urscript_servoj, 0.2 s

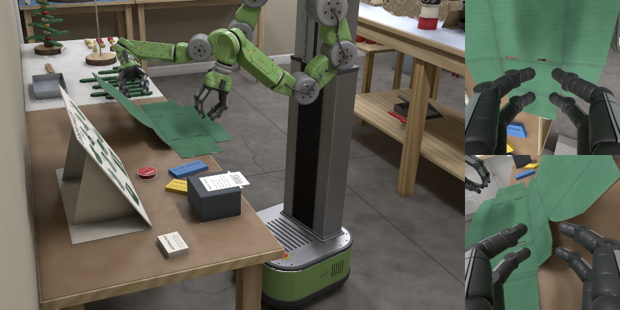R joints 36 19 38 38 123 -142 64, 569 -281 931, 25 88 -40, 92 -35 -18, 38, tips 18 -26 146, 18 28 146, -18 25 147, -18 -25 146. L joints -20 -21 56 96 54 -143 62, 468 66 925, 34 -9 -94, -91 21 -35, 20, tips 18 18 147, 18 -17 146, -18 -17 147, -18 17 147. Torso joints 676. Base. Camera 1359 1527 1574, -51 -75 -42, -83 56 1
servoj([0.6239, 0.3243, 0.6703, 0.6662, 2.1392, -2.4826, 1.1112]) # right
rq_move(177) # right
set_thumb([0.018, -0.026, 0.146]) # right
set_index([0.018, 0.028, 0.146]) # right
set_middle([-0.018, 0.025, 0.147]) # right
set_ring([-0.018, -0.025, 0.146]) # right
servoj([-0.3478, -0.3664, 0.9724, 1.6827, 0.9503, -2.4992, 1.0827]) # left
rq_move(215) # left
set_thumb([0.018, 0.018, 0.147]) # left
set_index([0.018, -0.017, 0.146]) # left
set_middle([-0.018, -0.017, 0.147]) # left
set_ring([-0.018, 0.017, 0.147]) # left
set_torso([0.676])
set_base([0.000, 0.000, 0.0000])

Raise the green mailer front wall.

servoj([0.5942, 0.3256, 0.7027, 0.6906, 2.2466, -2.7021, 0.9690]) # right
rq_move(155) # right
set_thumb([0.018, -0.033, 0.146]) # right
set_index([0.018, 0.036, 0.146]) # right
set_middle([-0.018, 0.033, 0.147]) # right
set_ring([-0.018, -0.033, 0.146]) # right
servoj([-0.3440, -0.3754, 0.9938, 1.6586, 0.9474, -2.5008, 1.0798]) # left
rq_move(194) # left
set_thumb([0.018, 0.023, 0.147]) # left
set_index([0.018, -0.023, 0.147]) # left
set_middle([-0.018, -0.023, 0.147]) # left
set_ring([-0.018, 0.023, 0.146]) # left
set_torso([0.677])
set_base([0.000, 0.000, -0.0001])
